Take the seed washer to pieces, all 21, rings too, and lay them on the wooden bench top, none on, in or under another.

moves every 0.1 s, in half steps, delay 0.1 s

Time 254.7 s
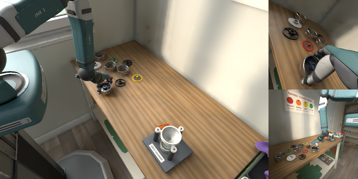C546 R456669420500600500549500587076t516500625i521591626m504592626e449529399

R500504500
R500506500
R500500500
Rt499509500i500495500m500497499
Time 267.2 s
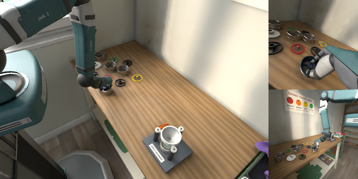C546 R457668419481594527582500557014t515526624i516567625m507544575e453532398

hold
Rt500504500i500496500
hold
Rt500504500i500495500
Rt500504500i499500500
Rt500502499i500497499m500500499
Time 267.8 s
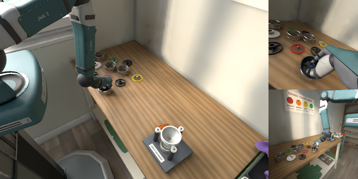C546 R457668419481594527582500557010t515529624i515564626m507544575e453532398

Rt500506498i501493498m500500497
Ri501491497
Rt500507499i501492498m500500497
Rm500500497
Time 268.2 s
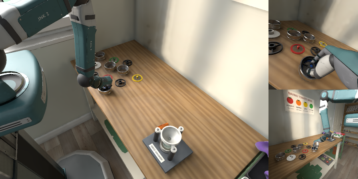C546 R457668419481594527582500557008t515530624i515563625m507544572e453532398

Rt501507498m500500497
Rm500500497
R500498500
R500494500m500500497
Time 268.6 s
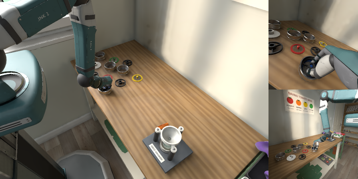C546 R457668419481594527582500557008t515530624i515563625m507544569e453532398

R502492501
R502492501m500500497
R502492501
R500492500m500501497
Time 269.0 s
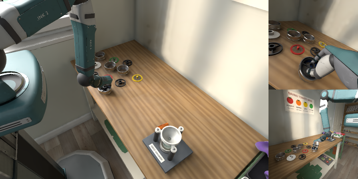C546 R457667419482594527582500557008t515530624i515563625m507544566e453531398

R500492500
R500492500
R500494500
hold
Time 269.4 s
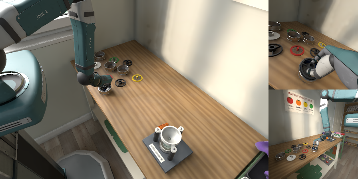C546 R457665419482594527582500557009t515530624i515563625m507545563e453529397

hold
R500498500
R500490500
R500480500
R504470500
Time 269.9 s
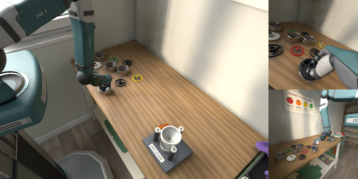C546 R457664419481594527582500557009t515530624i515563625m507545563e453528397

R511466501500502500500
R530476500500506500500
R549490502500512500500
R561498501500514500500
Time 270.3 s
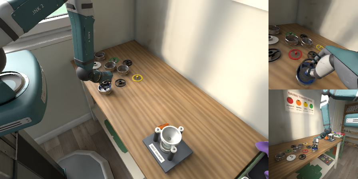C546 R460658419482595527583500555009t515530624i515563625m507545563e453522395

R563500502500514500500
R561500501500512500500
R562502499500512500500
R564502500500512500500
